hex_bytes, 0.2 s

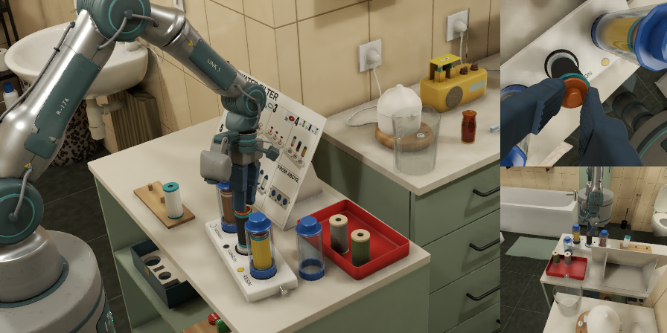R -113 899 1385, -13 97 -22, -49 -26 -83, 21. Base. Camera 1838, -5 50 86, 100 10 0

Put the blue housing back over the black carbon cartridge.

8878586D88428008006A3800800800
